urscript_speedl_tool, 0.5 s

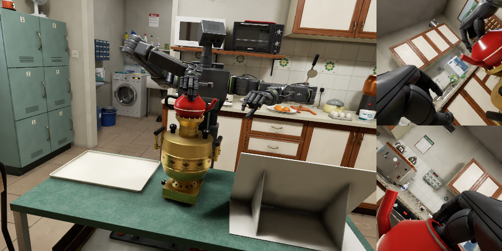R 21 138 784, -7 74 -67, -4 -67 -74, 0, tips 12 35 104, 21 44 105, 6 44 105, -8 36 47, -18 36 43. L 214 169 786, -52 72 -46, 53 69 48, 18, tips 13 -18 104, 13 -61 105, 5 -36 62, -8 -34 55, -18 -33 50. Base. Camera 532, 2 29 96, 100 -8 0

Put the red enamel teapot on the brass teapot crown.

speedl(in_tool([-0.002, 0.000, 0.003, 0.01, -0.07, 0.06]), a=5) # right
rq_move(255) # right
set_thumb([0.000, 0.000, 0.000]) # right
set_index([0.000, 0.000, 0.000]) # right
set_middle([0.000, 0.000, 0.000]) # right
set_ring([0.000, 0.000, 0.000]) # right
set_little([0.000, 0.000, 0.000]) # right
speedl(in_tool([0.000, 0.000, 0.000, 0.00, 0.00, 0.00]), a=5) # left
rq_move(198) # left
set_thumb([0.000, 0.000, 0.000]) # left
set_index([0.000, 0.000, 0.000]) # left
set_middle([0.000, 0.000, 0.000]) # left
set_ring([0.000, 0.000, 0.000]) # left
set_little([0.000, 0.000, 0.000]) # left
set_base([0.000, 0.000, 0.000])
